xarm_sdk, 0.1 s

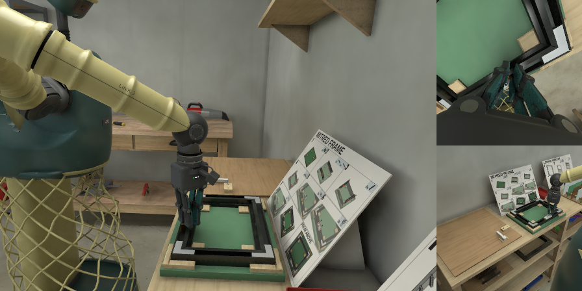R 656 -433 931, -1 0 -100, -68 -73 0, 11. Camera 814 -1078 1294, -13 96 -25, 99 14 3
arm.set_servo_cartesian([655.8, -432.8, 930.9, 179.8, 0.3, -42.9])
arm.set_gripper_position(84)

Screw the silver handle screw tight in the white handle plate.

arm.set_servo_cartesian([656.8, -430.5, 931.5, 180.1, 0.0, -35.9])
arm.set_gripper_position(55)
